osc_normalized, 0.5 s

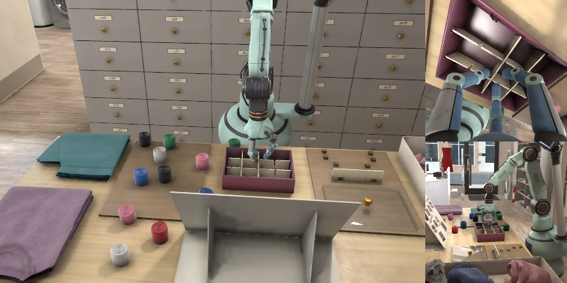R 334 16 85, -1 7 -100, 3 -100 -7, 26, tips 0 -22 146, 18 11 146, -18 11 146. Base. Camera 1454 -8 822, -85 -10 -52, -11 99 -1

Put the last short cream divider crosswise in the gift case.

[-0.006, 0.360, 0.195, -0.018, 0.002, 0.395, 0.60, 0.000, 0.000, 0.000, 0.000, 0.000, 0.000, -0.007, 0.001, 0.004, 0.000, 0.000, 0.000]
